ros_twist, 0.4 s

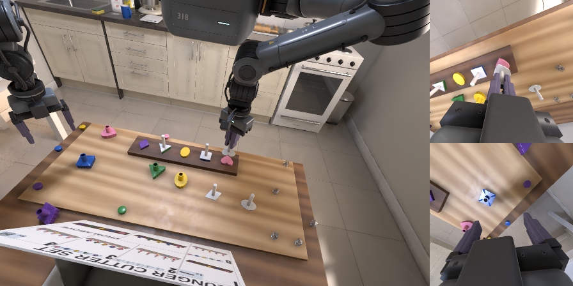R 441 -370 157, 0 0 -100, 77 -64 0, 94. L 308 159 128, 0 0 -100, 50 86 0, 10. Base. Camera 828 133 604, -73 -4 -69, -16 98 11

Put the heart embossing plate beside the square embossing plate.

right_twist: {linear: {x: 0.000, y: 0.000, z: 0.000}, angular: {x: 0.00, y: 0.00, z: 0.00}}
right_gripper: {position: 0.094}
left_twist: {linear: {x: 0.000, y: 0.002, z: -0.065}, angular: {x: 0.00, y: -0.02, z: 0.03}}
left_gripper: {position: 0.000}
cmd_vel: {linear: {x: 0.000, y: 0.000}, angular: {z: 0.000}}
